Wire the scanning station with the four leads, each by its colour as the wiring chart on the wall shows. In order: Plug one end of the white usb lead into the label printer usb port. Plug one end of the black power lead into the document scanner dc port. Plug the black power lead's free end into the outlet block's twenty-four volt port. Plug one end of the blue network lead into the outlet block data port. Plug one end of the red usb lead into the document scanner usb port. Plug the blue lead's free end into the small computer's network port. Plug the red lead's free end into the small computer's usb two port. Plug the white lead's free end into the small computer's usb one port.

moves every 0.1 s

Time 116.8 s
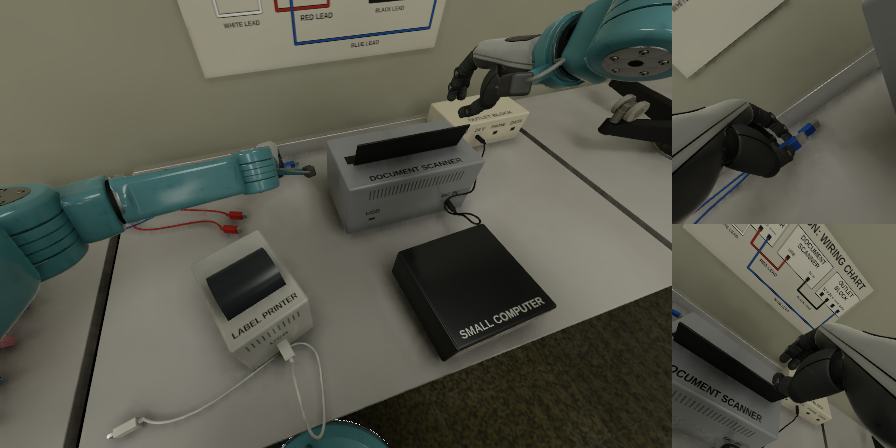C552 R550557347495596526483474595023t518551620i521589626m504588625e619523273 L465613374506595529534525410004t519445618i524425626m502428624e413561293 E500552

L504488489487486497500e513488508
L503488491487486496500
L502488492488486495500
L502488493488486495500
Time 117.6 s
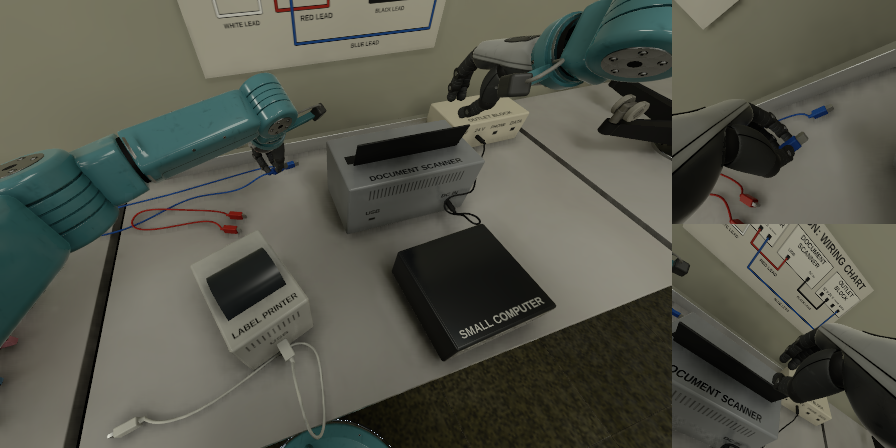C552 R550557347495597526483474595023t518551620i521589626m504588625e619523273 L468604367516599500567490427004t519445618i524424626m502428624e423554298 E500552

L499489498490486492500
L499488499491486491500
L499488499492486490500
L498488500492486490500
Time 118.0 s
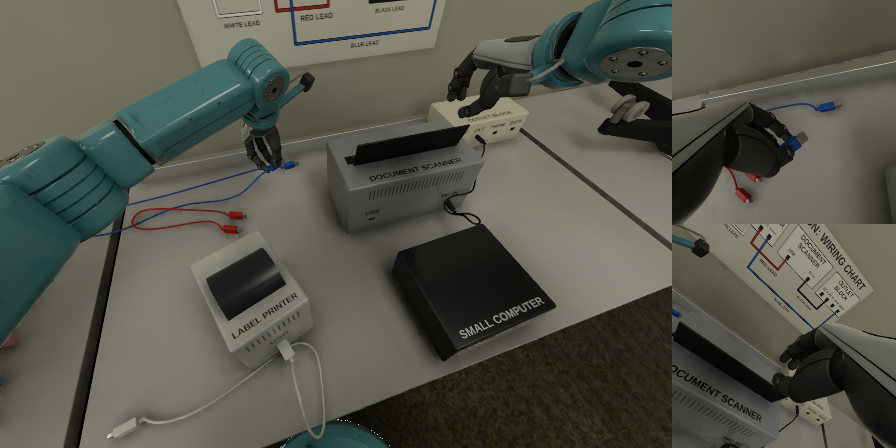C552 R550557347495596526483474595023t518551620i521589626m504588625e619523273 L468598366531595491579469447004t519445618i524424626m502428624e427552299 E500552

L498489500492486490500
L498489500493487490500
L497489500494487489500
L496489500494486489500
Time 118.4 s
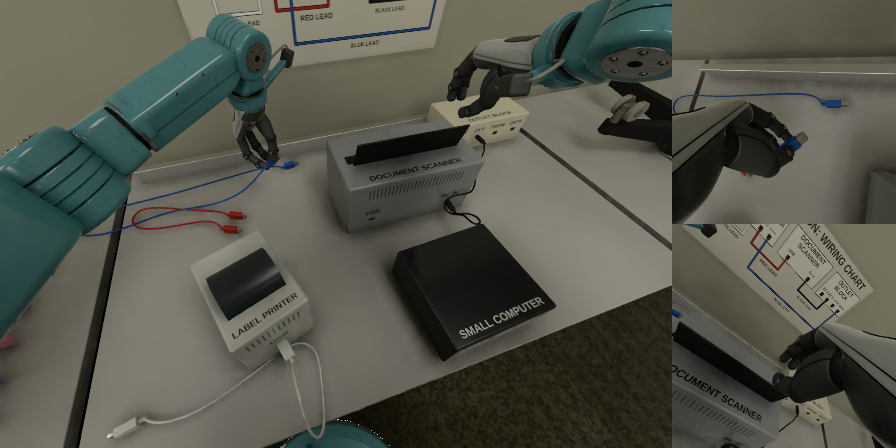C552 R550557347495596526483474595023t518551620i521589626m504588625e619523273 L467593365548587489581451467004t519445618i524424626m502428624e428550300 E500552

L497490501495486488500
L498490502496486488500
L496490502496486488500e491497499
L496489502497486488500
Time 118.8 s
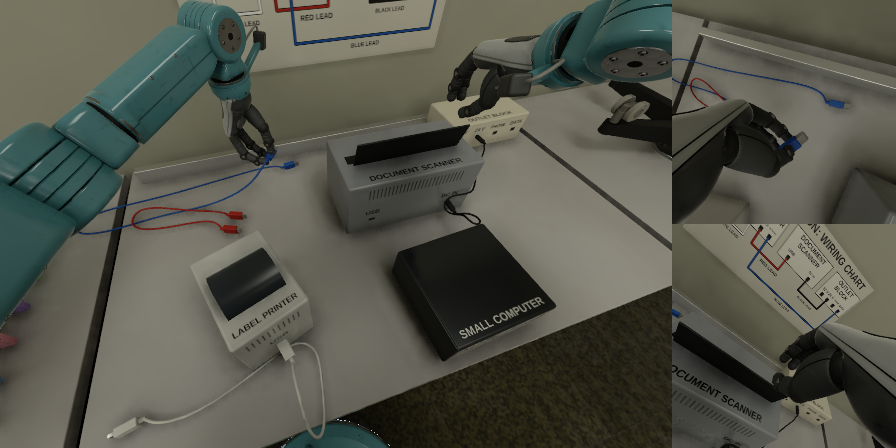C552 R550557347495597526483474595023t518551620i521589626m504588625e619523273 L467588366564577495576436488004t519445618i524424626m502428624e426549300 E500552

L496489504498486487500
L497490504498487487500
L496491506499487487500
L495492507500486487500
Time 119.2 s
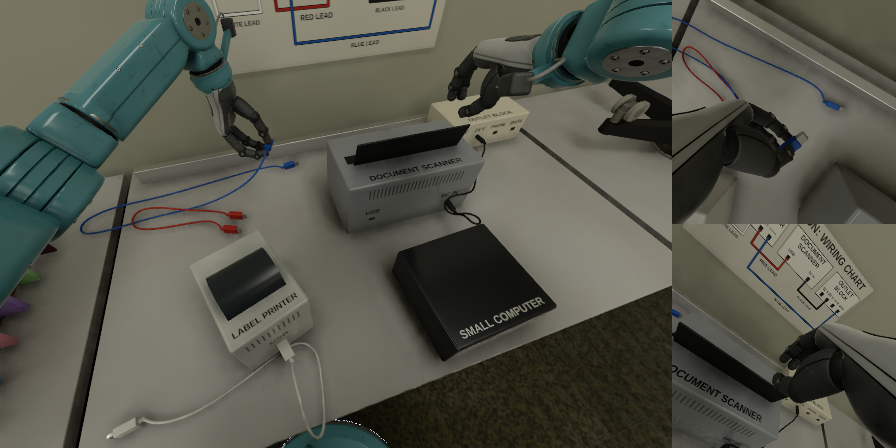C552 R550557347495596526483474595023t518551620i521589626m504588625e619523272 L466583369577563508563422504004t519445618i524424626m502428624e422550298 E500552

L495493508500486487500
L495493510501486487500
L495494511502486487500
L495495513503486487500
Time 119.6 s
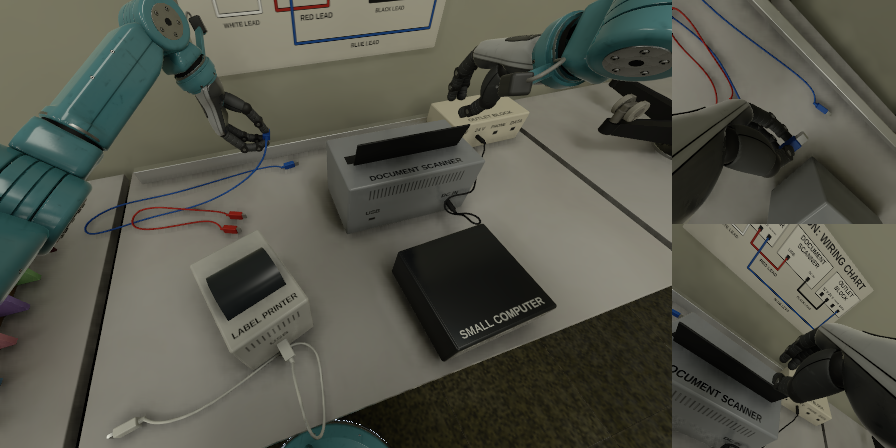C552 R550557347495596526483474595023t518551620i521589626m504588625e619523272 L464580373584549523548413513004t519445618i524424626m502428624e417553296 E500552

L494498516503486488500
L494499517503488489500
L496500511502492493500
hold
